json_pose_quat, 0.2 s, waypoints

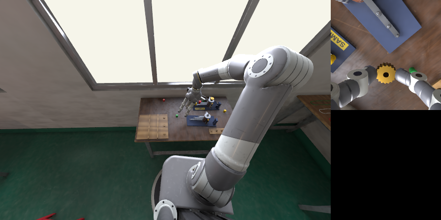R 581 15 904, 0 1 -100, -76 65 1, 26, tips 0 -25 175, 30 96 176, 0 24 177, -30 103 173. Base. Camera 13 164 1596, 59 6 -81, 10 -100 0
{"arm": {"position": [0.581, 0.015, 0.904], "rotation": [0.000, -0.418, 0.908, 0.005], "gripper": 0.026, "thumb": [0.000, -0.025, 0.175], "index": [0.030, 0.096, 0.176], "middle": [0.000, 0.024, 0.177], "ring": [-0.030, 0.103, 0.173]}, "base": [0.000, 0.000, 0.000]}

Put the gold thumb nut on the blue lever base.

{"arm": {"position": [0.565, -0.029, 0.910], "rotation": [-0.002, -0.459, 0.888, 0.000], "gripper": 0.011, "thumb": [0.000, -0.012, 0.171], "middle": [0.000, 0.004, 0.170], "ring": [-0.030, 0.108, 0.170]}}
